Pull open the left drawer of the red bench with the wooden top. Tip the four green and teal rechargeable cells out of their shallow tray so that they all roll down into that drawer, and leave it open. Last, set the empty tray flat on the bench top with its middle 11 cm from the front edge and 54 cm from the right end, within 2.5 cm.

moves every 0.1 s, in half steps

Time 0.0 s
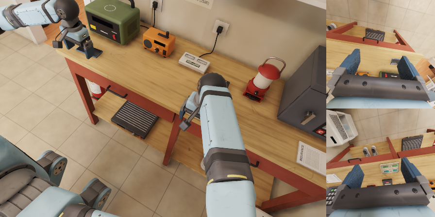C555 R541641334500600500412500548094e530582235 L425641413500600500412500548094e334629434

R500500500500500500494 L500500500500500500496
R499506496500498500500 L500504500503502500500
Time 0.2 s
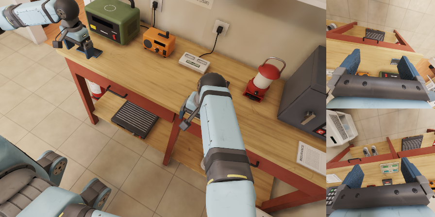C555 R541641334500600500412500548094e530582235 L425641413500600500412500548094e334629434

R500516490500492500487 L503510500504506502492e498490501
R502532479500484500500 L506522501507514502500e496478501
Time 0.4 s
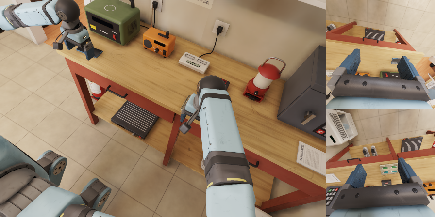C555 R541643332500600500410500544081e530583234 L426643413499600502414498551094e334628434

R501548467500478500494 L507534500512522503488e497466500
R501562457500472500500 L508542501518526504500e497468500
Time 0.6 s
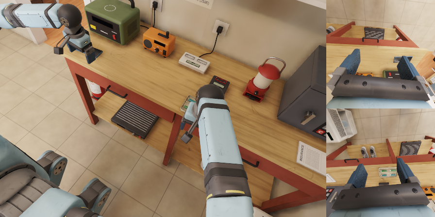C555 R541649328500600500407500536075e531589230 L427647413498600508419494559088e333625434

R502570452500466500494 L511548502519528506484e503466498
R503572450500466500500 L511550502519530506500e506478498
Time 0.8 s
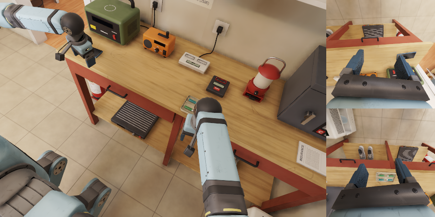C555 R541657323500600500403500523069e533597225 L428653413497599516426487567078e334621434

R502574449500466500494 L511550502519530506496e509496498
R501562457500470500500e501614454 L508542501515526504500
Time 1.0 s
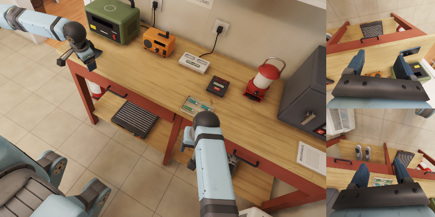C555 R542665317500600501401500510063e533610218 L429658414497597523435481573074e335620433

R499548471500478500500e494552472 L507530500512518503500
R499534478499484498500e490484483 L506522501510514503500
